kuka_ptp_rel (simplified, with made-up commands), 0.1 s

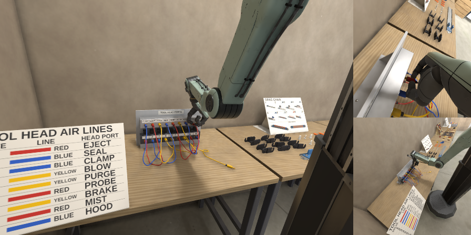R joints 51 19 80 -17 -96 93, 396 -456 141, 34 13 -93, -76 -55 -35, 1, tips 22 41 129, 25 68 130, 8 54 76, -13 51 67. Torso joints 831. Base. Camera 103 386 491, 41 -85 -32, -89 -45 6

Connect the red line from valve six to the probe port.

PTP_REL {A1 0.05, A2 0.07, A3 -0.15, A4 0.09, A5 0.36, A6 -0.97}
GRIP(0.0)
SET_thumb({thumb_x 1.0, thumb_y 7.0, thumb_z -4.0})
SET_index({index_x 1.0, index_y -6.0, index_z -5.0})
